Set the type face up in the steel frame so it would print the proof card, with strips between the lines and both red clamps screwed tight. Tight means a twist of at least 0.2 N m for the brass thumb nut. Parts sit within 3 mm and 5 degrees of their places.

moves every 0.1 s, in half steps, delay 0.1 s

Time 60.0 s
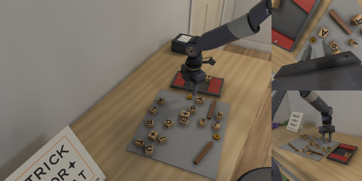C539 R548670453501600500553499415039e605557423

R444498408498440501503
R446498411498440501500
R445498410499438503500
R448498411499438503497
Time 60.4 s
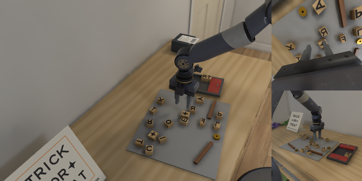C539 R535670433501600500586499449042e598558412

R448498413498440501500
R446498411500440500500
R446498411501440502500
R450500416499442503500
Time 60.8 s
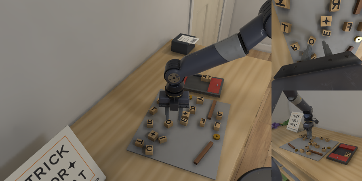C539 R521670411501600501600499499039e590563400

R452502422498444501500
R461506436500454500504
R476512458501472502500
R490512478499486503500
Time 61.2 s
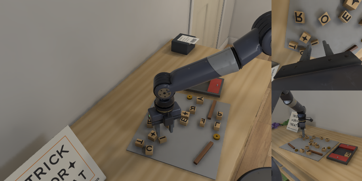C539 R512671397500600501595499533043e585570392

R497506493498494501497
R500502500
R503500501
hold
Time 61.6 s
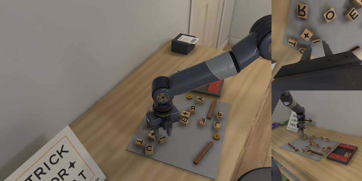C539 R512673395500600500594500535040e585571392

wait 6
R503498501
hold
hold
R503498501
hold
R503500501
R502508499
R502518499
